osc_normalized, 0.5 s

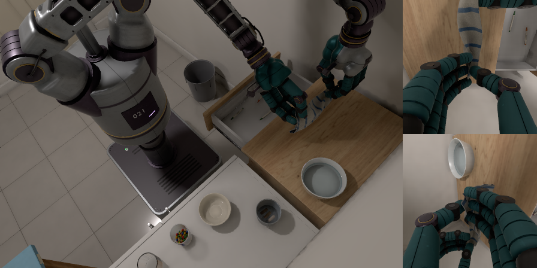R 626 425 287, 79 2 -62, -62 0 -79, 0, tips 0 -21 230, 37 -2 232, 0 7 235, -37 -2 232. L 647 608 293, 0 0 -100, -100 1 0, 0, tips 0 14 230, 37 -6 233, 0 -14 236, -37 -7 232. Camera 924 -135 1220, -46 22 -86, 65 74 -15

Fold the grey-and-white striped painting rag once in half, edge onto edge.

[0.027, 0.003, -0.132, 0.000, -0.230, -0.005, 1.00, 0.000, 0.000, 0.000, 0.000, 0.000, 0.000, 0.000, 0.000, 0.000, 0.000, 0.000, 0.000, 0.037, 0.001, -0.250, 0.000, 0.000, 0.000, 1.00, 0.000, 0.000, 0.000, 0.000, 0.000, 0.000, 0.000, 0.000, 0.000, 0.000, 0.000, 0.000]
